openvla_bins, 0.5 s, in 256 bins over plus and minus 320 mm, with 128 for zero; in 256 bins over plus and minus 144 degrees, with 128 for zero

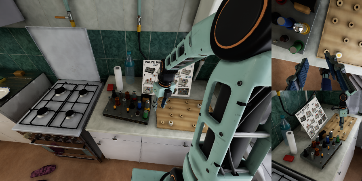R 143 96 670, -1 72 69, 93 -25 27, 45. Base. Camera 713, 0 -72 -69

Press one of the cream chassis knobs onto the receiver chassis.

162 158 145 128 124 124 84 128 128 128
